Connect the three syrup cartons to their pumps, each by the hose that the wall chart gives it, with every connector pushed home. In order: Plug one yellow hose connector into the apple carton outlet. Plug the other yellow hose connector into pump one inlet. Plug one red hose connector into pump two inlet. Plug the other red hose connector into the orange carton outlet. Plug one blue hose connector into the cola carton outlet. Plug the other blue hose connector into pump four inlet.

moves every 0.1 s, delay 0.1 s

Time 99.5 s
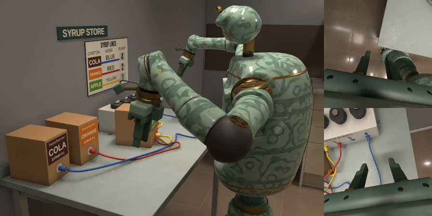C515 R526580708464592517540499591051e604529656 L485580454482598509541499591035e534553393

hold
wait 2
Le502494498
Le503490499
R500499500
Re500499500 Le504491499
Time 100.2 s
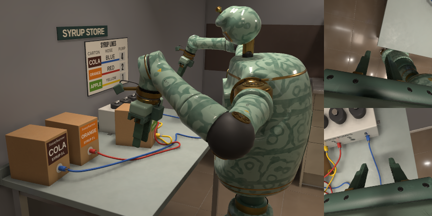C515 R526580708464592517540499591051e604530656 L485580454482598509541499591035e534551393

hold
Re500501500 Le504490499
hold
Re500500500 Le504491499
hold
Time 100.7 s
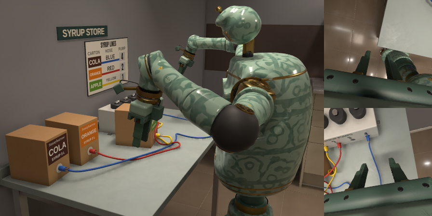C515 R526580708464592517540499591051e604530656 L485580454482598509541499591035e536547392

Re500500500 Le504491500
hold
Le504491500
Le505489500
hold
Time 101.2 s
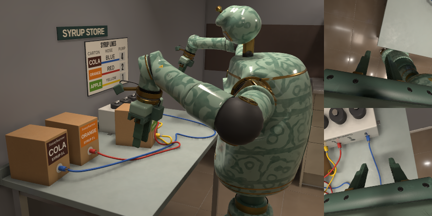C515 R526580708464592517540499591051e604529656 L485580454482598509542499591035e537543392

Le503491501
Le504487501
L500499499e505487501
hold
hold
